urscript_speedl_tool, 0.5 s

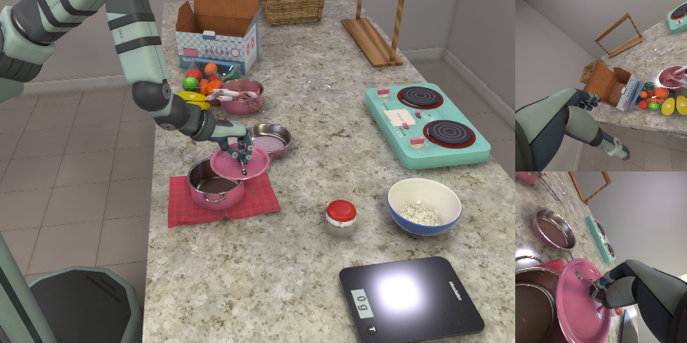R -54 626 834, 28 96 -3, 86 -23 46, 0, tips 13 34 104, 18 41 105, 3 40 104, -11 38 102. L -364 295 1271, 0 100 0, -61 0 -79, 81, tips 13 10 103, 18 -89 104, 3 -89 105, -11 -90 102. Camera 741, -2 63 78, 100 3 0

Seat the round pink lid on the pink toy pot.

speedl(in_tool([0.055, -0.088, 0.009, -0.04, 0.05, -0.20]), a=5) # right
rq_move(255) # right
set_thumb([0.000, 0.000, 0.000]) # right
set_index([0.000, 0.000, 0.000]) # right
set_middle([0.000, 0.000, 0.000]) # right
set_ring([0.000, 0.000, 0.000]) # right
speedl(in_tool([-0.001, 0.000, 0.000, 0.00, 0.00, 0.00]), a=5) # left
rq_move(0) # left
set_thumb([0.000, 0.000, 0.000]) # left
set_index([0.000, 0.000, 0.000]) # left
set_middle([0.000, 0.000, 0.000]) # left
set_ring([0.000, 0.000, 0.000]) # left
